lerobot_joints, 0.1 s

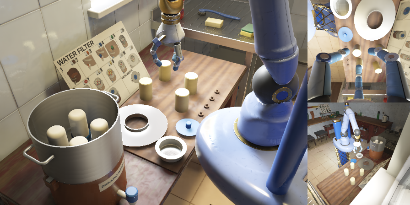R joints -44 13 -52 118 13 55 3, 427 -13 277, 0 0 -100, 96 -29 0, 53, tips 0 -34 147, 30 17 147, -30 17 147. Torso joints 585. Base. Camera -148 672 805, 54 -57 -62, -73 -68 -1
{"j1.pos": -44.2, "j2.pos": 13.1, "j3.pos": -51.6, "j4.pos": 118.0, "j5.pos": 12.6, "j6.pos": 54.7, "j7.pos": 3.0, "grip.pos": 37, "thumb_x.pos": 0.0, "thumb_y.pos": -34.0, "thumb_z.pos": 146.7, "index_x.pos": 30.1, "index_y.pos": 16.9, "index_z.pos": 147.2, "middle_x.pos": -29.9, "middle_y.pos": 17.5, "middle_z.pos": 146.7, "t1.pos": 584.9, "forward.pos": 0.0, "left.pos": 0.0, "turn_left.pos": 0.0}

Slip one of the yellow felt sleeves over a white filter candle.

{"j1.pos": -36.7, "j2.pos": 16.8, "j3.pos": -50.8, "j4.pos": 118.9, "j5.pos": 16.5, "j6.pos": 51.3, "j7.pos": -5.3, "grip.pos": 37, "thumb_x.pos": 0.0, "thumb_y.pos": -33.6, "thumb_z.pos": 146.7, "index_x.pos": 30.1, "index_y.pos": 16.9, "index_z.pos": 147.1, "middle_x.pos": -30.1, "middle_y.pos": 17.5, "middle_z.pos": 146.7, "t1.pos": 584.8, "forward.pos": 0.0, "left.pos": 0.1, "turn_left.pos": 0.0}
